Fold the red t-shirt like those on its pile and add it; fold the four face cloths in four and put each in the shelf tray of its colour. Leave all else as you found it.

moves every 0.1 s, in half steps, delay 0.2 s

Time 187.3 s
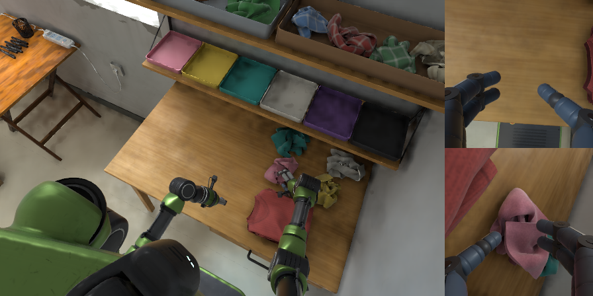C560 R575801380472567569474426562043t500470646i512529647m488530646e554727275 L498785354519591538589500454045t500532645i512470647m488469647e428739267

R496496527
R496494527
R497492520
hold
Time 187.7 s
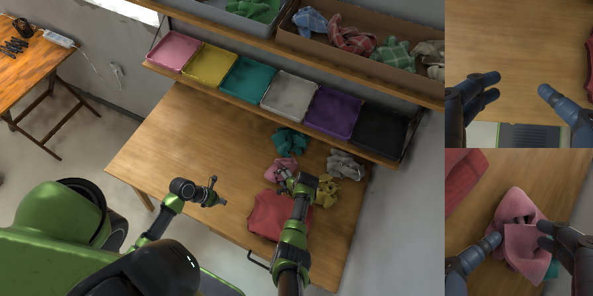C560 R575802384472567569474426562043t500470646i512529647m488530646e555725280 L498785354519591538589500454045t500532645i512470647m488469647e428739267

hold
hold
hold
hold
Rt500505500i500495500m500495500
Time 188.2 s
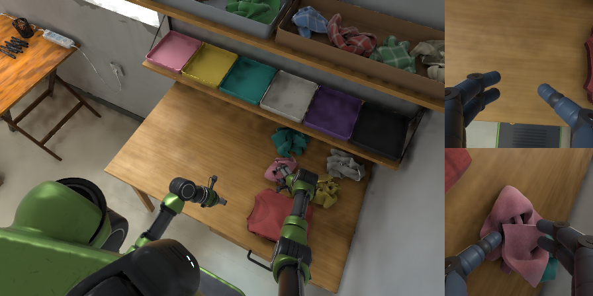C560 R574802386472567569474426562043t500470646i512529647m488530646e556723283 L498785354519591538589500454045t500532645i512470647m488469647e428739267

hold
Rt500505500i500495500
Rt500505500i500495500m500496500
Rt500505500i500495500m500496500
Rt500505500i500495500m500496500
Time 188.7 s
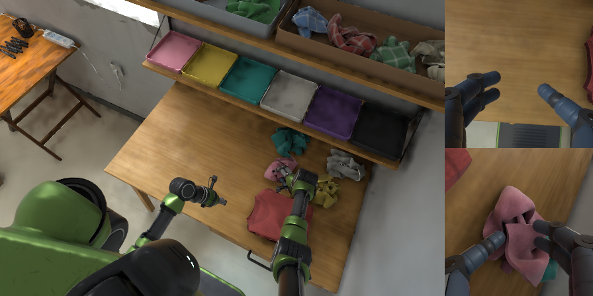C560 R574802386472567569474426562033t500475646i512524647m488525646e556723283 L498785354519591538589500454045t500532645i512470647m488469647e428739267

Rt500505500i500495500m500496500
Rt500505500i500495500m500496500
Rt500505500i500495500m500496500
Rt500505500i500495500m500496500
